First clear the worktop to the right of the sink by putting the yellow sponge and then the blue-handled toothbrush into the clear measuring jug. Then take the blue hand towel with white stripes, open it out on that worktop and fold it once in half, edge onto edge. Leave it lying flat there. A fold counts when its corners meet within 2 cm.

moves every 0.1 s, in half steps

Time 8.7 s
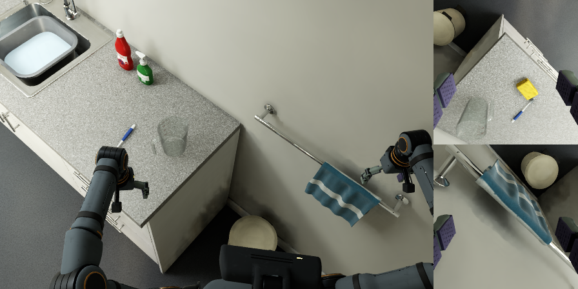C559 R644784392500600500400500491106e653734311 L447784372500600500400500491106e444716292

R500498497 L500498497
R500504497 L500504497
R500516497e499516501 L500518497e500518503
R498536496e499536501 L500536497e500536503
R498552496e501552501 L497554497e497552503
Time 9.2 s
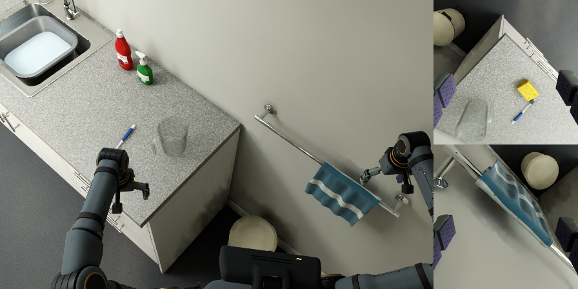C559 R644787391500600500400500491106e654737311 L448787372500600500400500491106e444718292

R500558497e503558503 L497560497e496556504
R500558497e503556503 L499558499e497554503
R500554497e500552503 L500554497e500552503
R498546496e496546502 L500546497e504548501
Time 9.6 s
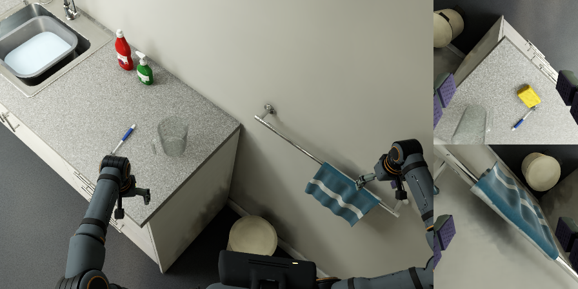C559 R644797392500600500400500491106e654747311 L447797373500600500400500491106e443728292

R498530496e489534501 L500532497e508542499
hold
hold
L498498496
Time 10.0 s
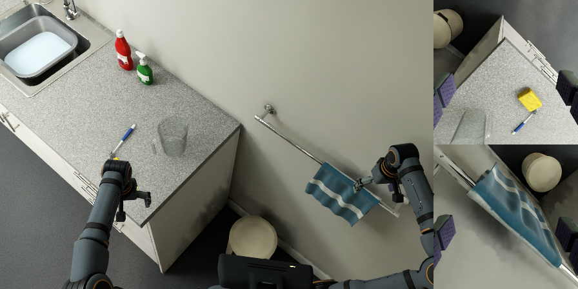C559 R644801391500600500400500491106e653752311 L447801373500600500400500491106e444733292

R500500497
hold
hold
hold
L497500497
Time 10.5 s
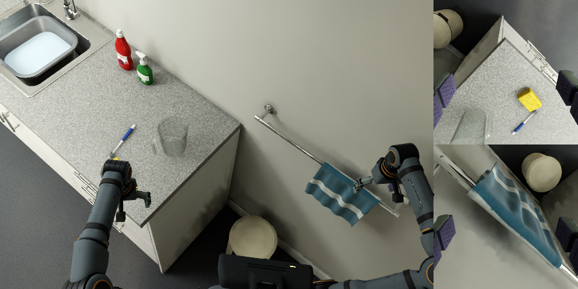C559 R644801391500600500400500491106e653752311 L447801372500600500400500491106e444733292

L491498498503500500500
L483496501504500501500
L472494502506500502500
L462492504509500502500
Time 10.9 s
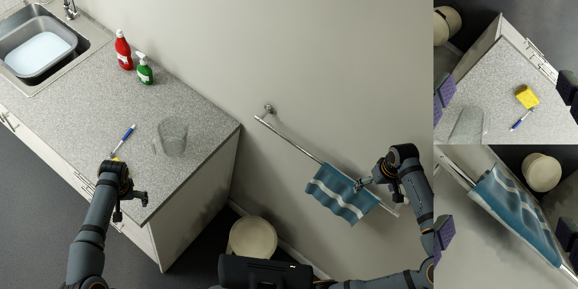C559 R644801391500600500400500491106e653752311 L444801373499600502400499491106e442735291

L451492504510500504500
L440494508514500505500
L428496509516500506500
L420498512517498507500
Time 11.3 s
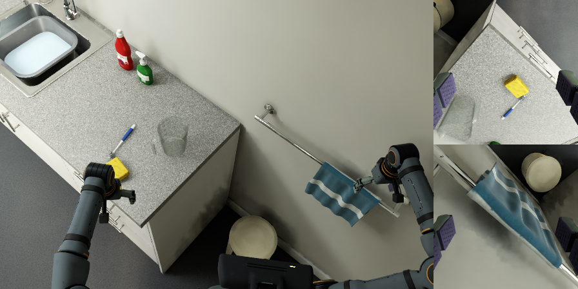C559 R644801391500600500400500491106e653752311 L434800375497599511400498491106e433743288

L413502514517496507500
L408508517519492509500
L405514520522490509500
L402522523522488509500
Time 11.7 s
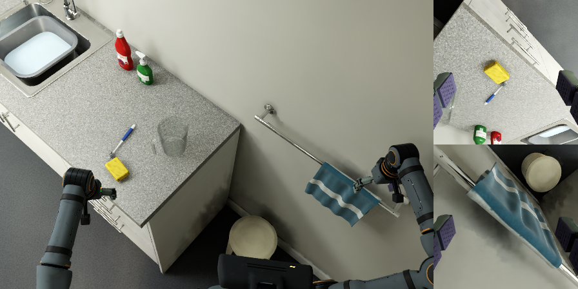C559 R644801391500600500400500491106e653752311 L418801379493597522401496486106e421757286

L402530526522486509500
L404540530520482507500
L410550535520480507500
L419558540519476506500e473638540
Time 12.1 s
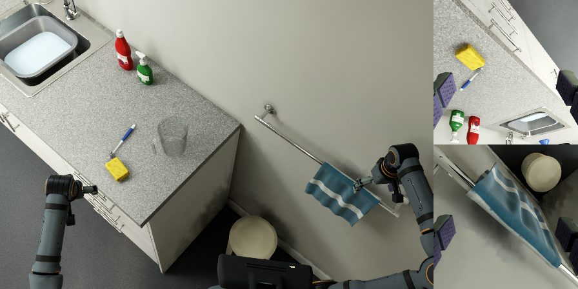C559 R644801391500600500400500491106e653752311 L402809385488593533403496476106e412779288

L432566547516476503500e482642551
L447574551514474502500e498636562
L462578555513474501500e515634574
L478582561510474501500e526632582
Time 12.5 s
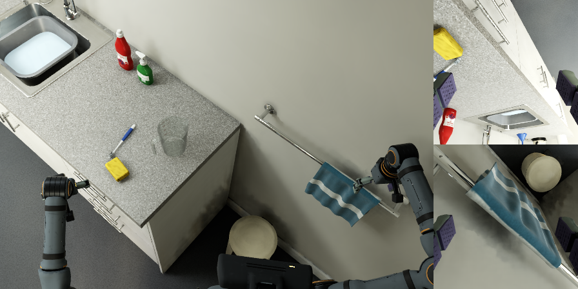C559 R644801391500600500400500491106e654752311 L392822394483591539408499461106e411803298

L496580565507476498500
L514578569504476498500
L533574572501478499500
L548568572500480497500
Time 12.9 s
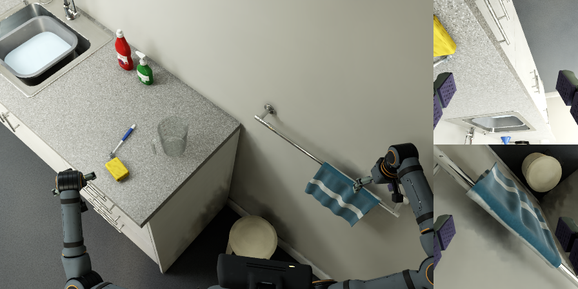C559 R644801391500600500400500491106e653752311 L394834405480590538413502451106e419823314

L561558570499482499500
L569550567497484497500
L576540562497486497500
L579530556496488499500
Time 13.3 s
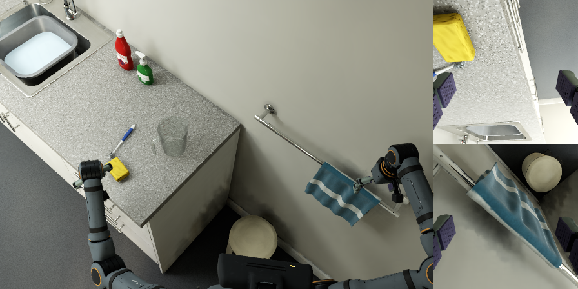C559 R644801392500600500400500491106e653752311 L406844418478592534419503442106e432834329

L581522550497490500500
L578514545497492500500
L572510537497494500500
L564504530497494500500
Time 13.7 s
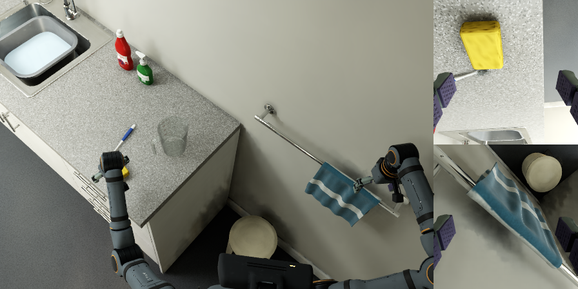C559 R644801392500600500400500491106e654752311 L420847426477592531422501438106e446838340

L554502524497496500500
L544498517497498500500
L530498511497498500500
L517498505
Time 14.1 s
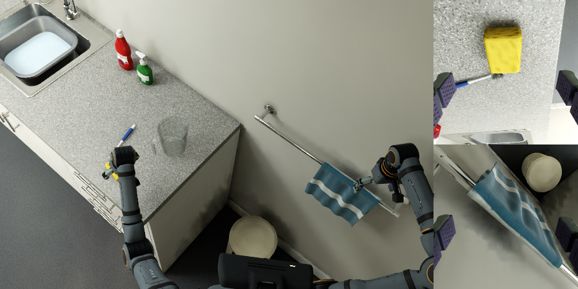C559 R644801392500600500400500491106e654752311 L427847429476593529423500436106e453838345

hold
L501498499
hold
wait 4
L498496496
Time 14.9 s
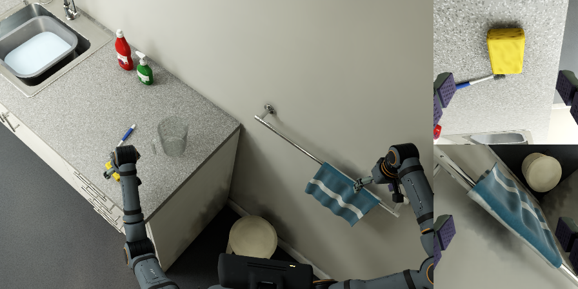C559 R644801391500600500400500491106e654752311 L428847429476593528423500436106e454838346

hold
hold
hold
L492514506500500500470
L483534517
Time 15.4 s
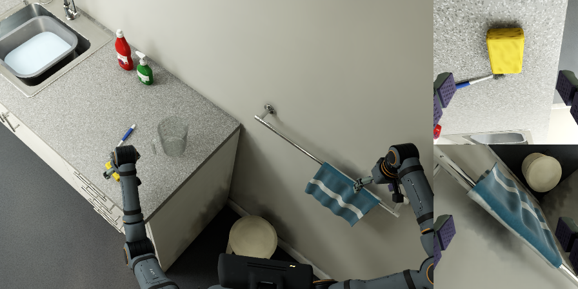C559 R644801391500600500400500491106e654752311 L427848429476593528423500436106e454838346

L475556528501498499500
L471570533
L475574528
L480570520
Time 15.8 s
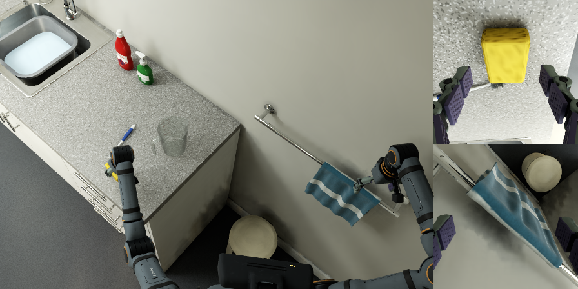C559 R644801392500600500400500491106e654752311 L423859435476593528424500435076e455838346

L489560509501500501500
L496548502
L499530499
L500514497
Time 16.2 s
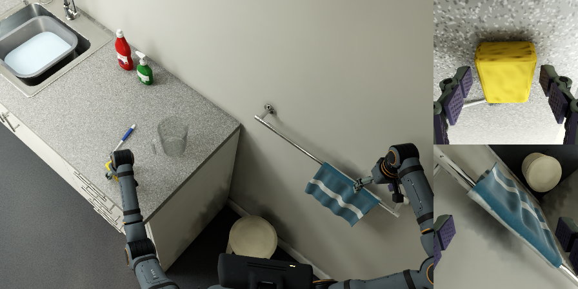C559 R644801391500600500400500491106e654752311 L422868436476593528424500435076e455840345

L500504497
hold
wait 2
L500498497500500500461
hold
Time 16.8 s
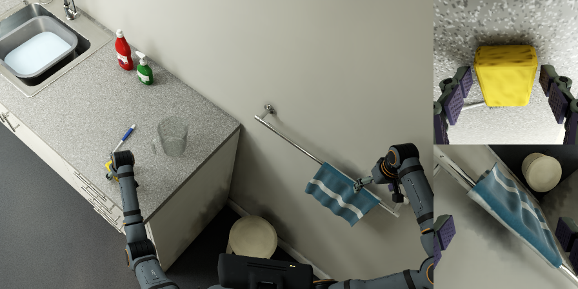C559 R644801391500600500400500491106e654752311 L422869436476593529424500435076e455840345

hold
hold
hold
hold
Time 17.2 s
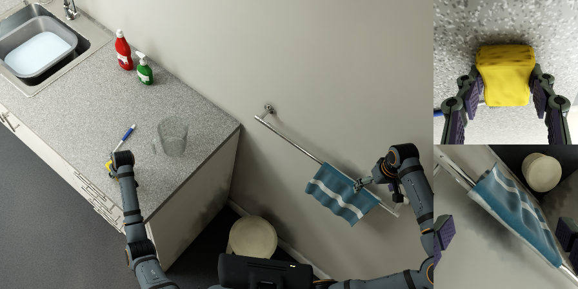C559 R644801391500600500400500491106e654752311 L422868436476593529424500435044e455840345

hold
hold
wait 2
R497494497501504499460 L500472500501498499500
R494492495504510498460 L502440504503494497500
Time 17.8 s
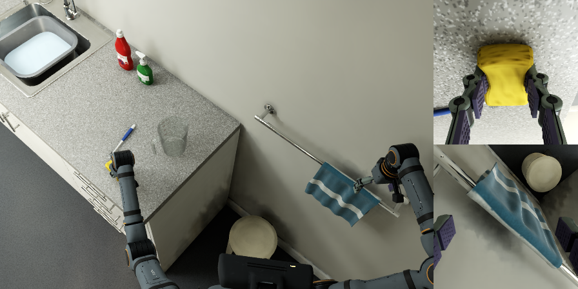C559 R644801391500600500400500491106e653752311 L422868436476593528424500435039e455840345

R491486492507518498460 L511404512507484493500
R489484488508526497460 L521388519510472485500
R491478486511532496460 L537392527516454476500
R486476485514538496460 L549406535519442466500
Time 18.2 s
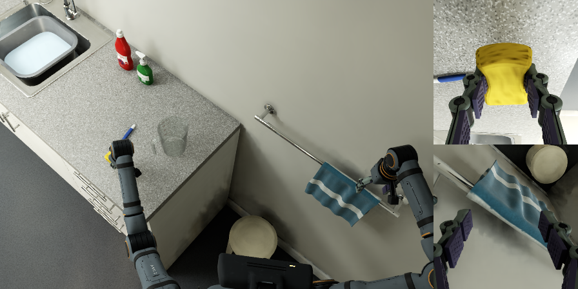C559 R643799391502600504400502502075e654753308 L424853439478593530432507427039e456832351

R486474485517540496464 L558422540520434462500
R484474485518542497500 L559430542522432460500
R484474485518542497500 L561436540519430461500
R485474484520542499500 L561438540517430459500
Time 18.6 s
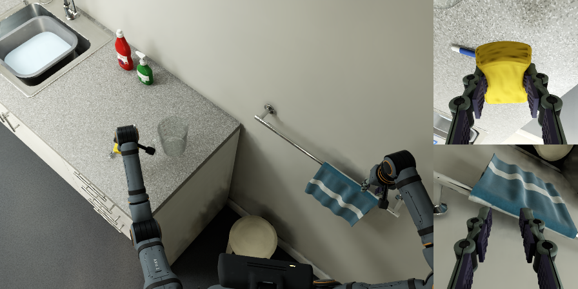C559 R640794389507599514405503530032e656755303 L435838447487593534475530408039e460823358

R485472484520542502500 L562440541516430458500
R483472483521540503500 L562444541516430458500
R483474483521540503500 L565448541514432457500
R483474483521540503500 L565454541511432457500
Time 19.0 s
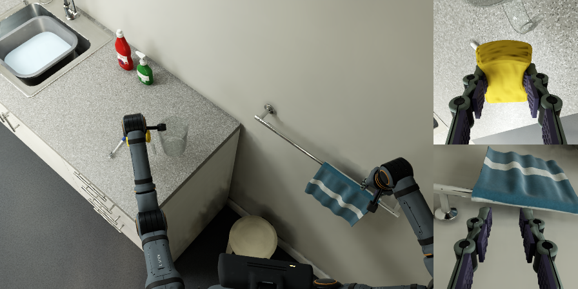C559 R637790386511596524415497553032e657757299 L447828455495592538523538410039e465814362

R485474484523542504500 L565458541510432455500
R484474485524540506500 L565464541507430456500
R484474485525538508500 L565470541507430456500
R485476484525536508500 L566474540506430454500
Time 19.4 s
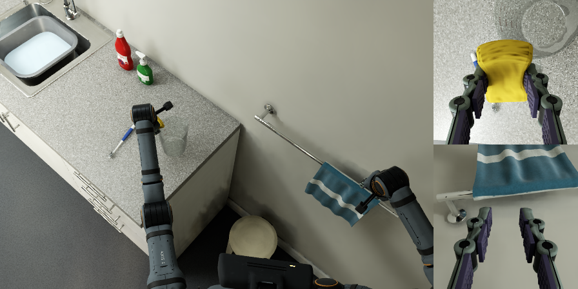C559 R634785384516592534430486570032e658759295 L458822462503591542566530431039e470804366

R486478485522532509500 L567478535504432456500
R489482488519526506500 L569480531502434456500
R491486489514518505500 L560482523502442462500
R494490492510514504500 L546486517501452469500
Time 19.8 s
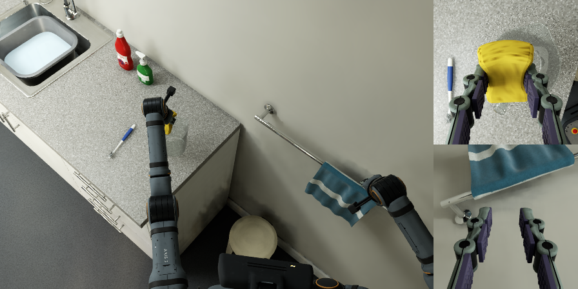C559 R633782382519588542444474579032e659761292 L470819469509589544593509463038e475795367

R495494493 L527490508500470482500
hold
hold
L498498496501500499500
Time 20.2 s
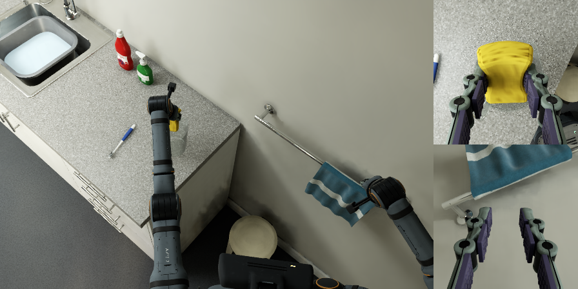C559 R632781382520588544447472580032e659762291 L474818470510589545597502476038e477792367

hold
hold
hold
hold
R497496495 L498500493
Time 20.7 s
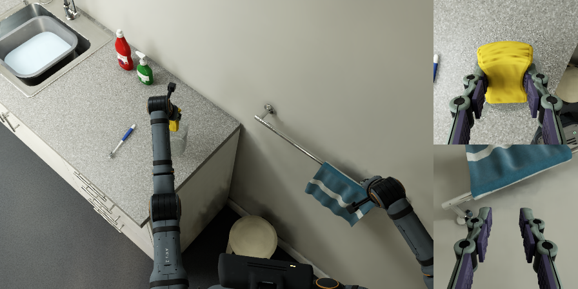C559 R632781382520588544447472580032e659762291 L474818470510588546597501476038e477793367

L497500492
hold
R498498496 L497498495
hold
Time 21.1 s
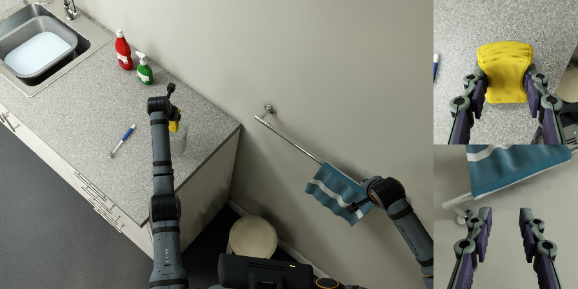C559 R632781382520588544447472580032e658761291 L474818470510588546597501476038e477794367

hold
hold
L498526496499500499500
L499556499
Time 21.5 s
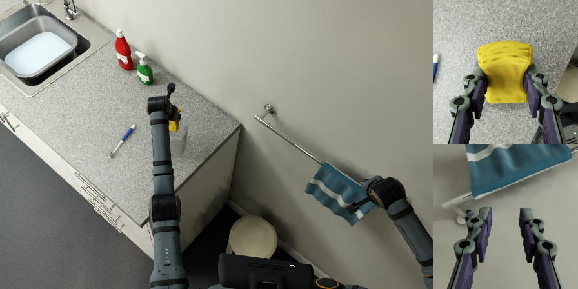C559 R632781382520588544447472580032e658761291 L474818470510588546597501476039e476794367

L500588500496502499500
L499600501
L499604501497502500500
L499598499497500500500
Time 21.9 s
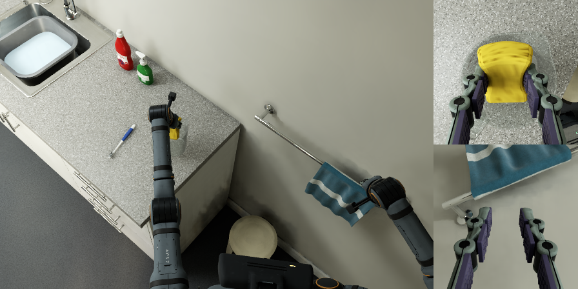C559 R632781382520588544447472580032e658761291 L474835471511589543597500475038e476802367

L500588497
L498578496
L498572493
L498560493
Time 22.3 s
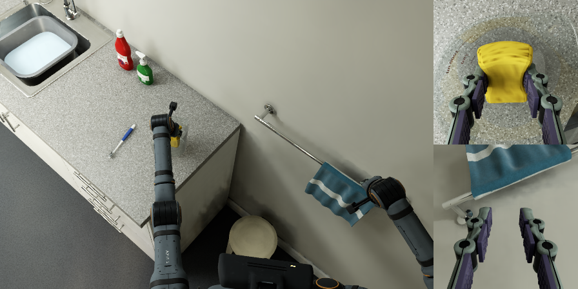C559 R632781382520588544447472580032e658761291 L474849471511590542597500475038e477807366

L498540493
hold
hold
hold
L500498494500500500522
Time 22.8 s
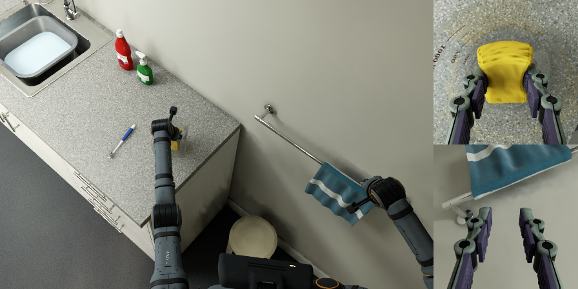C559 R632781382520588544447472580032e658761291 L474855471511590543597500475038e477810366

hold
hold
hold
hold
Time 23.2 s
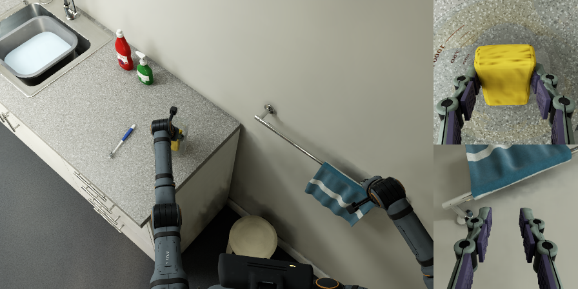C559 R632781382520588544447472580032e658761291 L474856471511590543597500475060e477810366

hold
hold
hold
L498472496
L498442496
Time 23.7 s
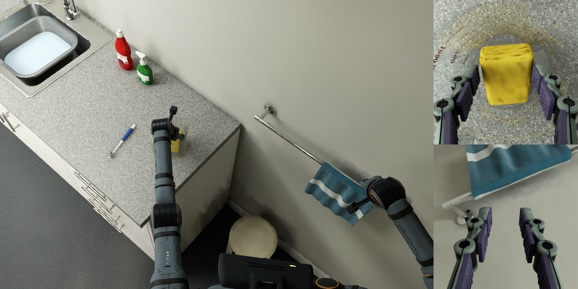C559 R632781382520588544447472580032e658761291 L474853471511590542597500475061e477809366

L498410493
L496392489500502500500
L488378487503510503500
L476380484506522508500
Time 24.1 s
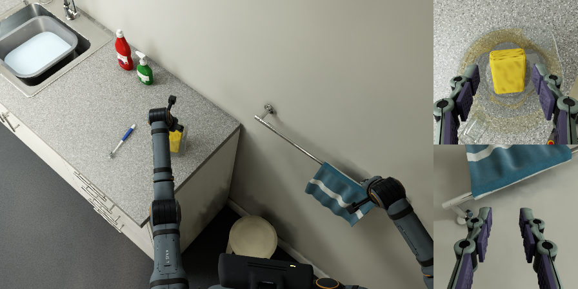C559 R632781382520588544447472580032e658761291 L473838470511590543596501473061e476803367

L454416483511544518500
L435460480517568529500
L422496476521584537500
L419510474524588542500
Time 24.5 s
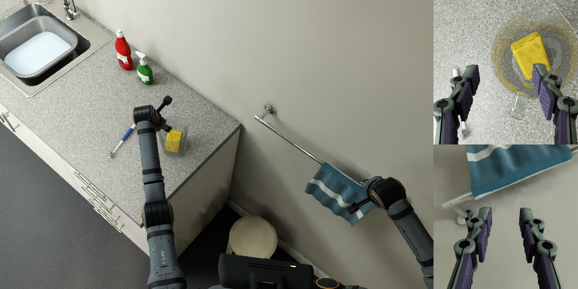C559 R632781382520588544447472580032e658761291 L462828467514587547576521438061e470804365

L425512471526588547500
L430514468526588549500
L436516467524588551500
L437520468523586552500
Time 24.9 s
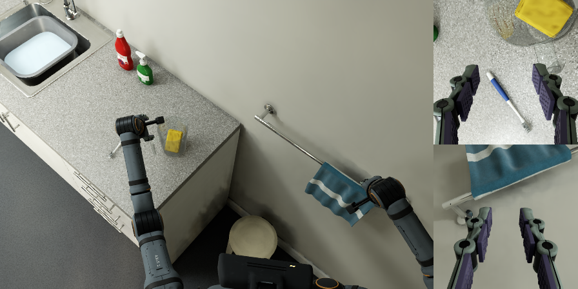C559 R632781382520588544447472580032e658761291 L450830463516583553525548416061e462814361

L439524473523584555500
L442528475525582557500
L442534478523582558500
L442538481522582560500
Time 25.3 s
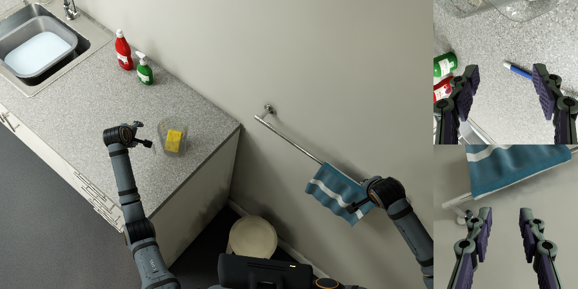C559 R632781382520588544447472580032e658761291 L440836459515581557465558427061e455822356

L441542485524580561500
L438546488522578562500
L436550488522576565500
L434552490521574567500
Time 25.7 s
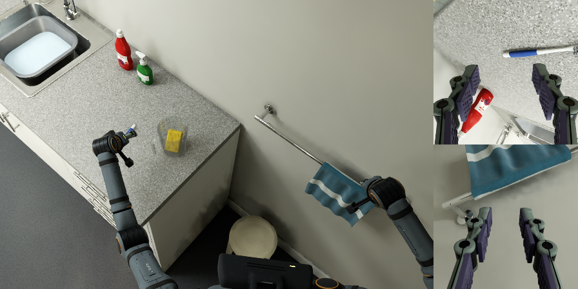C559 R632781382520588544447472580032e658761291 L429844457513578561418544462061e450826351

L431554487521572570500
L433550486520570568500
L439544484516560560500
L449534485513548549500
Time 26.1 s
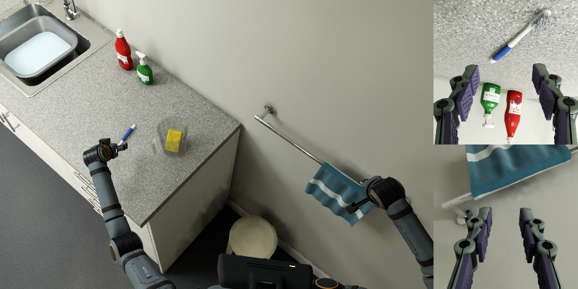C559 R632781382520588544447472580032e658761291 L418853456510575565401510503061e445829346

L470520489509528532500
hold
hold
hold
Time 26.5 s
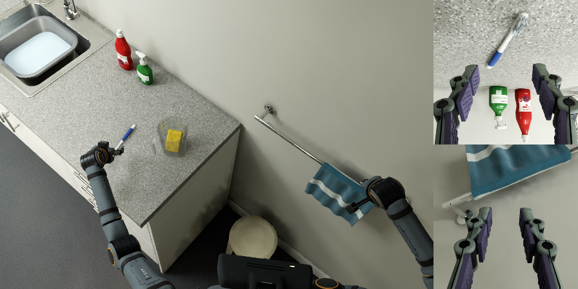C559 R632781382520588544447472580032e658761291 L415855455508574567401500512061e444830344

L501498499500500500500
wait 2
L503514518507500498472
L505530537515498498500
L509552550520496496500
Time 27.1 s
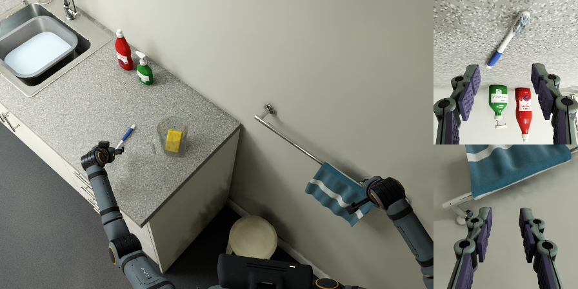C559 R632781381520588544447472580032e658761291 L415857458509572569401500512054e445829346

L509564550520494499500
L508564536514494499500
L506552521
L502532507504498501500
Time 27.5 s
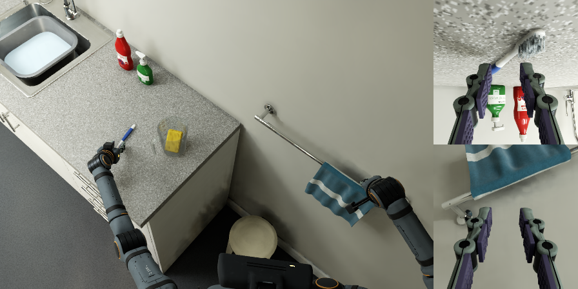C559 R632781382520588544447472580032e658761291 L417868465508565575400501509033e448828349

hold
hold
hold
hold
L501500496500500500490
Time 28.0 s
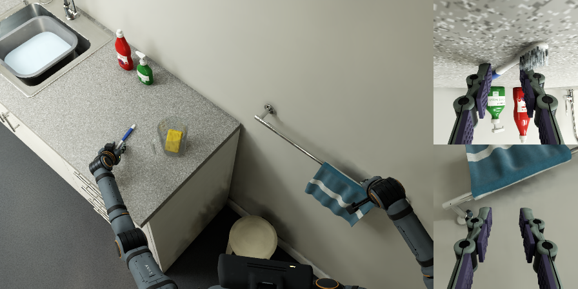C559 R632781382520588544447472580032e658761291 L417870466507564576400500509033e449828350

L501500496500500500490
L501500496500500500490
hold
hold
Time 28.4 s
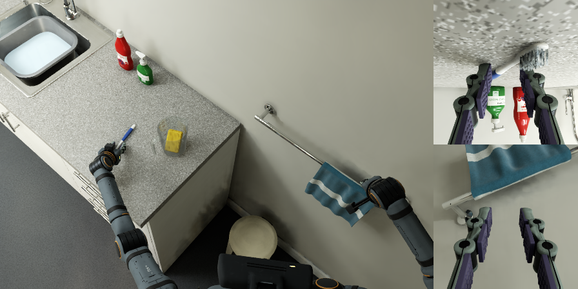C559 R632781382520588544447472580032e658761291 L417870466507564577400500509031e449828349

L500500497499500499469
hold
hold
hold
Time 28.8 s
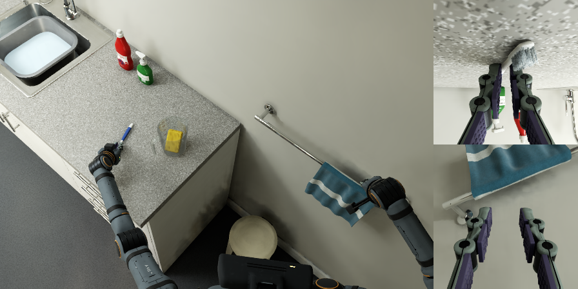C559 R632781382520588544447472580032e658761291 L417870466507564576400501509009e449827350

hold
hold
hold
L503472497
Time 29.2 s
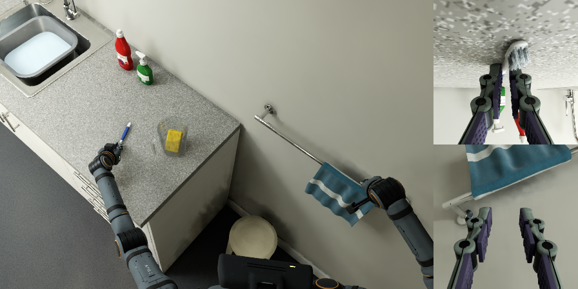C559 R632781382520588544447472580032e658761291 L417870466508564576400501509008e449827350

L507440495498498496500
L519404493496492486500
L536388492494484473500
L558396495489474458500
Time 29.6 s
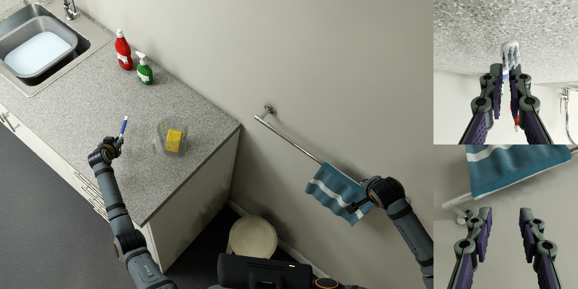C559 R632781382520588544447472580032e658761291 L420855465509566575401510503007e448829348

L572410500485464444500
L581426502481458437500
L582434503479454436500
L582440501476452436500
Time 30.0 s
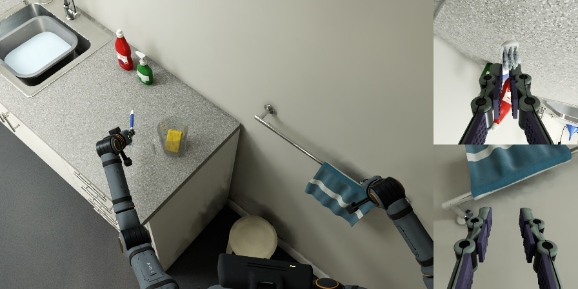C559 R632781382520588544447472580032e658761291 L434842466515570570413543475007e452826352

L579440498476450439500
L578440497475448441500
L575440497474448442500
L574442498472446444500
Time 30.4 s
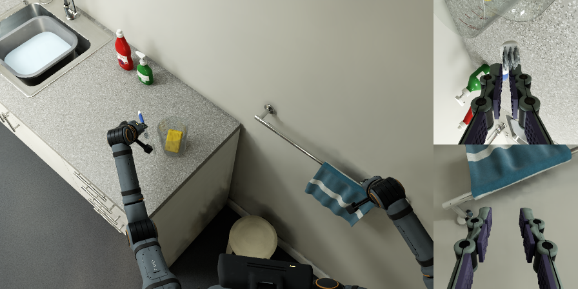C559 R632781382520588544447472580032e658761291 L447832465519574564445562444007e457823356

L572442500473444446500
L572442500473442449500
L571440498471440451500
L574440498472438454500
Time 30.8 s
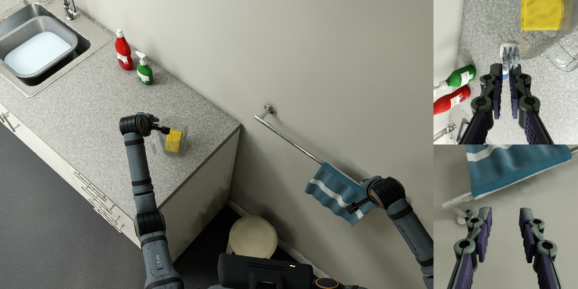C559 R632781382520588544447472580032e658761291 L458824466521578559483562423007e464816361

L576440498470436455500
L578438497470436458500
L580436494472434459500
L582434489474432463500
